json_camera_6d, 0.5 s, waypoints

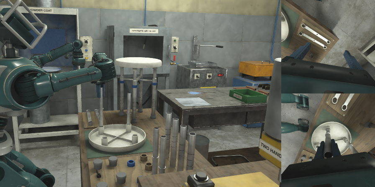R -226 8 1423, -2 97 25, 50 -20 84, 21. L -420 -123 1704, -2 97 25, -59 -21 78, 110. Base. Camera 607, 2 -97 -25
{"right": {"position": [-0.226, 0.008, 1.423], "rotation": [-0.865, -0.143, 0.482, 0.502, -0.204, 0.840], "gripper": 0.021}, "left": {"position": [-0.420, -0.123, 1.704], "rotation": [-0.807, 0.128, -0.577, -0.591, -0.213, 0.778], "gripper": 0.110}, "base": [0.000, 0.000, 0.000]}

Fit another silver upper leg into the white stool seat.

{"right": {"position": [-0.227, 0.023, 1.427], "rotation": [-0.865, -0.143, 0.481, 0.501, -0.205, 0.841], "gripper": 0.000}, "left": {"position": [-0.420, -0.123, 1.704], "rotation": [-0.807, 0.128, -0.577, -0.591, -0.213, 0.778], "gripper": 0.110}, "base": [0.000, 0.000, 0.000]}
